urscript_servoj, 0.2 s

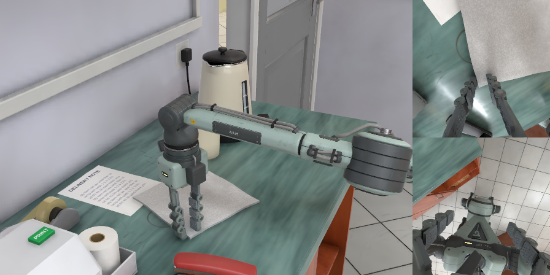R joints 153 15 -98 88 -29 101 -105, 332 26 259, 0 0 -100, 0 -100 0, 116. L joints 43 122 -53 72 116 -92 -17, 219 747 21, 2 -5 -100, 41 -91 5, 26. Torso joints 216. Camera -591 962 614, 86 -27 -43, -30 -95 -1
servoj([2.6747, 0.2685, -1.7149, 1.5360, -0.5112, 1.7703, -1.8406]) # right
rq_move(0) # right
servoj([0.7490, 2.1261, -0.9317, 1.2632, 2.0302, -1.6120, -0.3003]) # left
rq_move(197) # left
set_torso([0.216])

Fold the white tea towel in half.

servoj([2.6750, 0.2661, -1.7146, 1.5335, -0.5108, 1.7712, -1.8406]) # right
servoj([0.7560, 2.1302, -0.9403, 1.2826, 2.0311, -1.6032, -0.2891]) # left
rq_move(255) # left
